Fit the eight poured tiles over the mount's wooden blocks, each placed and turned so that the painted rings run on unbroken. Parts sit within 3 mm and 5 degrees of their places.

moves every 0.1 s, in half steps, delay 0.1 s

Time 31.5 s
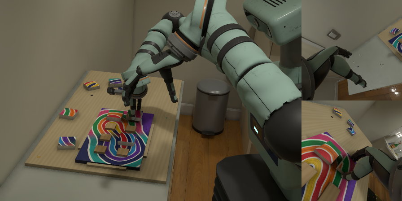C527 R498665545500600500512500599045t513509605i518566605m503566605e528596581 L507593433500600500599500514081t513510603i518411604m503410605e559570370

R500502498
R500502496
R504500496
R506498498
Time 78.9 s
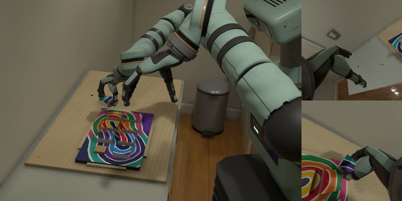C527 R474659552500600500422500563045t513510605i518568605m503568605e541591591 L507593433500600500599500514081t513510603i518411604m503410605e559570370

R500498362498460500500t501518497i499489499m500493499e437488435
R499498360498460500500t501524495i499485498m500491498e437490427
R502496362498462500500t502527494i499483497m501490498e441502429
R502498368498462500500e447504427
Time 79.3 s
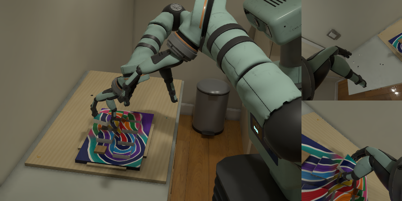C527 R473659521500600501407500537045t513511604i517568605m503568605e528588577 L507593433500600500599500514081t513510603i518411604m503410605e559570370

R504502378498464500500e453508427
R504510408498474500500t501525495i500484498m500490498
R503520442498482500500t501523495i500486498m500491498
R502518474t501521496i500487498
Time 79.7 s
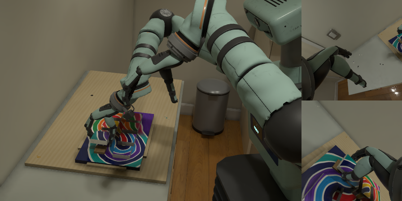C527 R474661498500600501401500515044t513511604i517568605m504568605e518590562 L507593432500600500599500514081t513510603i518411604m503410605e559570370

R502512494t501519497i500488499m500492499
R502504500t501518497i500489498
Rt501517498i500490499m500493499
hold
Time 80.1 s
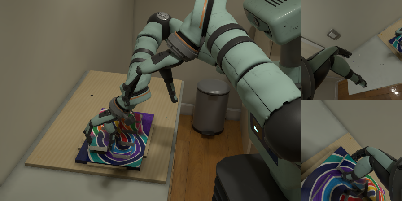C527 R474664496500600500401500513045t513511604i518568605m504568606e516592560 L507593433500600500599500514081t513510603i518411604m503410605e559570370

R502498500
Rt501520497i499489499
Rt501522496i499487498m500492498
R504502502m500491498
R504510502t501522496i500486498
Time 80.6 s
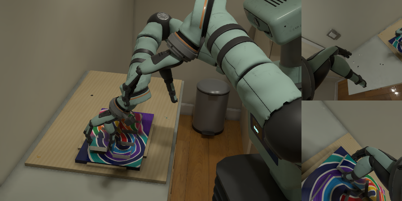C527 R474664496500600500401500513045t513511605i517568605m503568606e516592560 L507593433500600500599500514081t513510603i518411604m503410605e559570370

R502512502t501523496
R500508500
R500504498
R504502498
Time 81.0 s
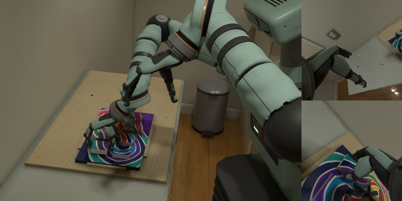C527 R474667496500600500401500513044t513511605i517567605m503568605e515593560 L507593433500600500599500514081t513510603i518411604m503410605e559570370

R508498502
R506498506t502522496i500487498
R504500506
R502500504i499485498
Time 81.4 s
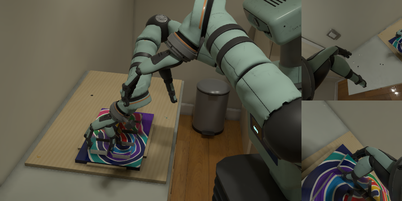C527 R474668497500600500401500513044t513511605i518568605m503568605e515594560 L507593432500600500599500514081t513510603i518411604m503410605e559570370

R500502502t501522496m500490498
R500506500
R502506500t501523495i500485498
hold
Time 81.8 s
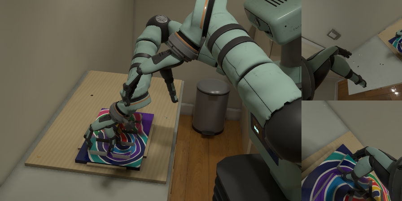C527 R474668496500600500401500513044t514511605i517568605m503568605e515594560 L507593432500600500599500514081t513510603i518411604m503410605e559570370

hold
R502502500t500517497i500489498m500493498
R502498500t500506500i500496500m500498500
Rt500499500i500501500m500501500
Rt500499500i500502500m500502500
R502496500t500499500i500502500m500502500
